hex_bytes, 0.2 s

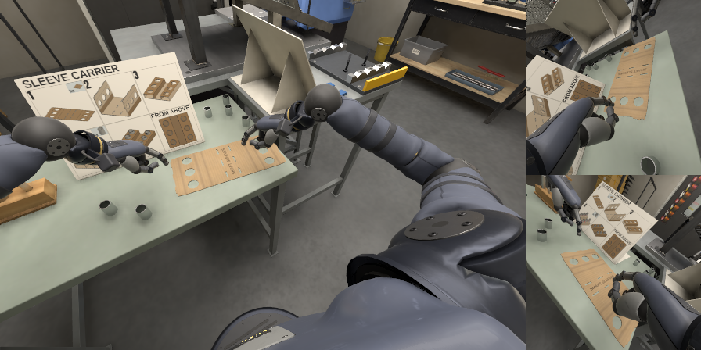R 2 417 429, -16 99 -5, -77 -9 64, 0, tips 33 78 95, 28 109 121, 6 41 64, -10 37 59, -22 37 54. L -313 431 351, -4 100 -3, -42 -4 -91, 0, tips 33 -78 94, 29 -110 121, 5 -40 64, -10 -38 59, -22 -37 55. Base. Camera 533, 0 77 64, 100 0 0

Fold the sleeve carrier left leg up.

8F69259927F083D74BFFF80080080080080080080080080080080080080080080074A82998E7E17E398CFFF800800800800800800800800800800800800800800800800800800
